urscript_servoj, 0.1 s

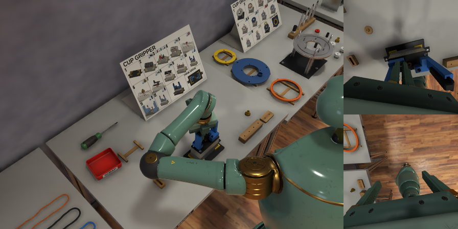R joints 141 84 -111 131 -119 130 -129, 330 -360 233, -1 0 -100, -77 -64 0, 110. L joints 76 65 -65 125 -137 123 18, 399 289 123, 0 0 -100, 6 -100 0, 7. Torso joints 305. Base. Camera -325 598 1184, 63 -17 -76, -26 -97 0
servoj([2.4584, 1.4647, -1.9347, 2.2845, -2.0796, 2.2661, -2.2462]) # right
rq_move(0) # right
servoj([1.3333, 1.1370, -1.1318, 2.1801, -2.3973, 2.1479, 0.3162]) # left
rq_move(238) # left
set_torso([0.305])
set_base([0.000, 0.000, 0.0000])

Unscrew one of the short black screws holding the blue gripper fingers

servoj([1.3576, 1.1411, -1.1642, 2.1799, -2.3807, 2.1252, 0.1477]) # left
rq_move(203) # left
set_base([0.000, 0.000, -0.0001])
